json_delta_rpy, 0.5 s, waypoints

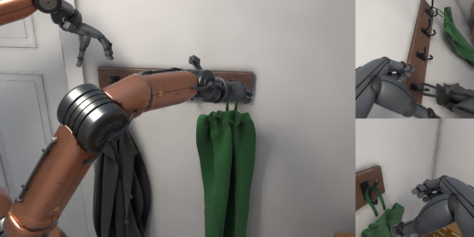R 653 -132 1642, 46 60 -65, 84 -54 9, 63, tips 13 4 106, 18 78 106, 3 81 105, -10 82 102. L 400 156 1726, 0 0 -100, -100 0 0, 81, tips 13 10 103, 18 -89 104, 3 -89 105, -11 -90 102. Camera -92 -838 2098, 55 70 -46, 78 -62 0

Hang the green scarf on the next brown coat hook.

{"right": {"position": {"x": 38.2, "y": 21.8, "z": -24.8}, "rotation": {"roll": 12.1, "pitch": -4.3, "yaw": -7.8}, "grip": 0.81, "thumb": {"thumb_x": 0.0, "thumb_y": 0.2, "thumb_z": -0.1}, "index": {"index_x": 0.1, "index_y": 0.1, "index_z": -0.1}, "middle": {"middle_x": 0.0, "middle_y": -3.0, "middle_z": 0.0}, "ring": {"ring_x": 0.0, "ring_y": -2.5, "ring_z": 0.0}}, "left": {"position": {"x": -0.3, "y": 0.3, "z": 0.1}}}
